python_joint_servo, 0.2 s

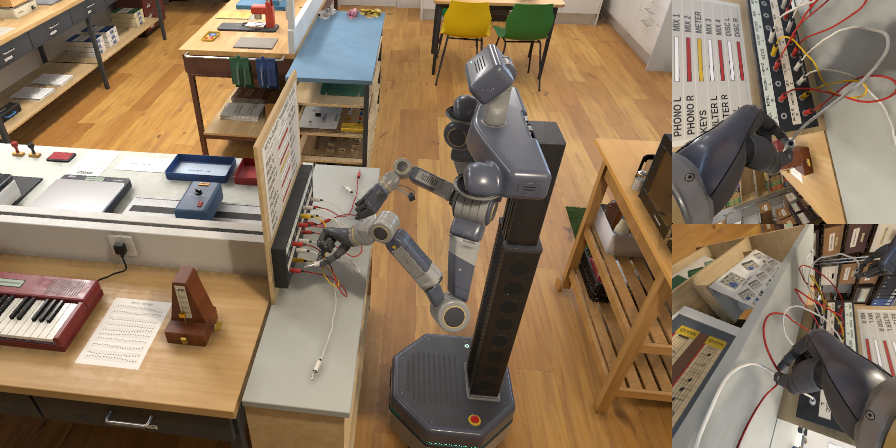R joints 26 -14 -4 117 47 -74 -120, 418 -190 47, 70 -11 -71, 16 99 0, 0, tips 15 38 125, 16 56 126, 6 43 74, -10 41 66, -21 39 60. L joints 68 34 -60 123 38 -78 -56, 492 258 210, 60 37 -71, -52 85 0, 1, tips 14 -36 124, 16 -58 125, 7 -45 62, -10 -43 56, -22 -42 50. Torso joints 664. Base. Camera 316 1390 1222, 9 -79 -61, -99 -11 -1
right.servo_j([0.446, -0.239, -0.064, 2.035, 0.825, -1.288, -2.098])
right.gripper.move(0.000)
right.move_thumb(0.015, 0.038, 0.125)
right.move_index(0.016, 0.056, 0.126)
right.move_middle(0.006, 0.043, 0.074)
right.move_ring(-0.010, 0.041, 0.066)
right.move_little(-0.021, 0.039, 0.060)
left.servo_j([1.179, 0.593, -1.047, 2.155, 0.671, -1.365, -0.981])
left.gripper.move(0.001)
left.move_thumb(0.014, -0.036, 0.124)
left.move_index(0.016, -0.058, 0.125)
left.move_middle(0.007, -0.045, 0.062)
left.move_ring(-0.010, -0.043, 0.056)
left.move_little(-0.022, -0.042, 0.050)
torso.move(0.664)
base.move(0.000, 0.000, 0.000)

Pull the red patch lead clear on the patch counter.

right.move_thumb(0.015, 0.043, 0.124)
right.move_index(0.017, 0.050, 0.125)
left.servo_j([1.147, 0.650, -1.022, 2.092, 0.841, -1.336, -1.089])
left.gripper.move(0.000)
left.move_thumb(0.016, -0.052, 0.118)
left.move_index(0.019, -0.042, 0.118)
